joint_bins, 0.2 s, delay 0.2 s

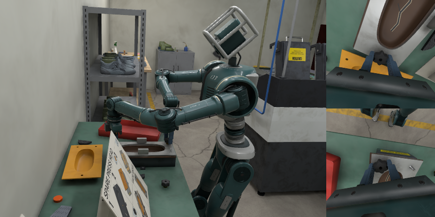R joints 85 10 -102 110 -100 80 -106, 314 30 95, 0 0 -100, -48 88 0, 36. L joints 72 16 -72 60 -112 91 64, 579 110 94, 0 0 -100, -38 92 0, 36. Torso joints 478. Base. Camera 379 1345 697, -2 -95 -31, -100 0 6

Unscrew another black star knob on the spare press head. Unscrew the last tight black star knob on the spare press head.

129 127 127 128 128 127 102 1 125 127 135 128 122 132 207 3 128 128 128 128
